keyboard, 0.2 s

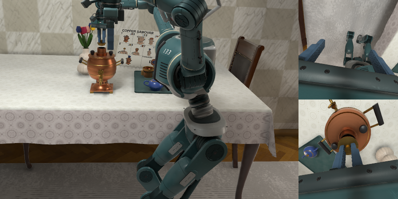R -260 380 1863, 0 100 1, -97 0 24, 15. L -124 235 1122, 0 100 0, -10 0 100, 110. Base. Camera 1466, 2 37 93, 100 -5 0

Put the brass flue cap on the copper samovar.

R> f2 x5
